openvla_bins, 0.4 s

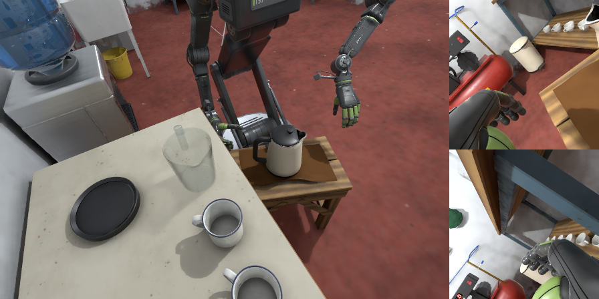R 44 -60 993, 86 19 -48, -45 72 -53, 80, tips 15 -1 124, 21 94 125, 4 94 125, -12 95 121, -28 96 107. L 496 -133 1002, 14 74 66, -9 -65 75, 80, tips 15 1 124, 21 -95 125, 4 -94 125, -13 -94 121, -27 -94 107. Camera 1375, -12 -64 -76

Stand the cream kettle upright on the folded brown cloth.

125 126 129 128 129 129 212 128 128 128 128 128 128 128 128 128 128 128 128 128 128 128 128 128 128 128 128 128 213 128 128 128 128 128 128 128 128 128 128 128 128 128 128 128
